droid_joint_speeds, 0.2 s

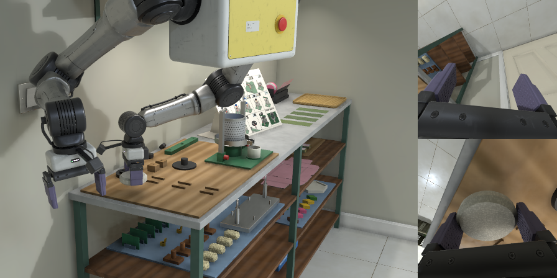R joints 36 10 -80 77 38 -77 7, 397 11 67, 0 0 -100, 87 -49 0, 87. L joints 59 7 133 135 133 91 8, 56 447 228, -1 -9 -100, 30 95 -9, 94. Torso joints 631. Base. Camera -874 1055 668, 65 -71 -28, -74 -67 2

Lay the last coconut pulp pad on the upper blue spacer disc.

[0.00, 0.42, 0.02, 0.57, 0.05, -0.14, -0.06, 0.18, 0.00, 0.00, 0.00, 0.00, 0.00, 0.00, 0.00, 0.00, 0.000, 0.000, 0.000, 0.00]
